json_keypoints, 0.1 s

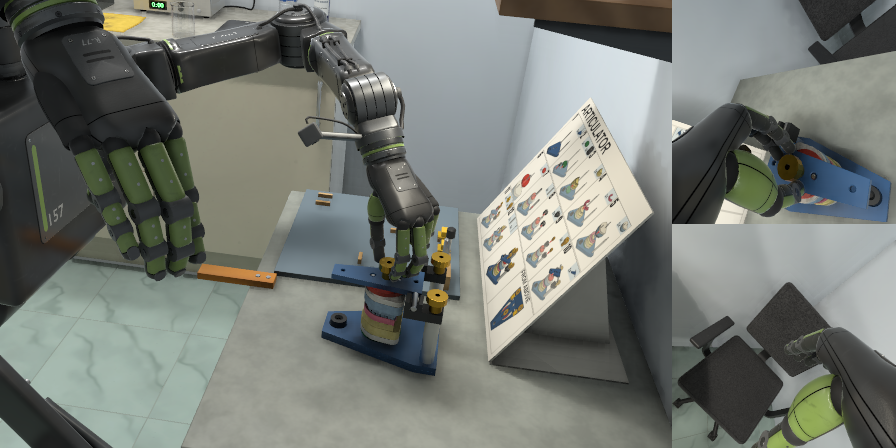R 357 -309 379, 0 0 -100, 86 -51 0, 96, tips 15 -12 123, 21 106 124, 4 106 125, -13 107 122, -28 104 102. L 509 87 129, 0 0 -100, -71 71 0, 30, tips 16 -24 125, 24 -69 126, 6 -69 125, -10 -41 66, -21 -39 59. Base. Camera 583 -726 645, -16 85 -49, 97 22 7
{"right": {"points": [356.6, -309.1, 498.8, 306.6, -279.9, 378.8, 406.7, -338.5, 378.9], "thumb": [15.0, -12.0, 123.1], "index": [21.1, 105.7, 124.2], "middle": [4.0, 106.2, 125.3], "ring": [-12.5, 106.7, 121.6], "little": [-28.1, 104.4, 102.2]}, "left": {"points": [509.0, 86.8, 249.3, 491.9, 104.5, 129.3, 527.1, 69.1, 129.4], "thumb": [15.6, -24.1, 124.7], "index": [23.6, -69.0, 125.6], "middle": [5.8, -69.1, 125.0], "ring": [-9.7, -40.7, 65.8], "little": [-21.5, -38.8, 59.4]}, "base": [0.0, 0.0, 0.000]}

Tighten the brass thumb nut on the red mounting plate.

{"right": {"points": [356.6, -309.1, 498.8, 306.7, -279.9, 378.7, 406.8, -338.6, 378.9]}, "left": {"points": [508.1, 87.1, 250.3, 495.2, 100.5, 130.3, 521.8, 73.9, 130.3], "thumb": [14.6, -30.1, 124.7], "index": [23.6, -63.1, 125.6], "middle": [5.8, -59.1, 125.0], "ring": [-9.8, -40.0, 66.1], "little": [-20.9, -38.8, 58.6]}, "base": [0.2, 0.0, 0.000]}
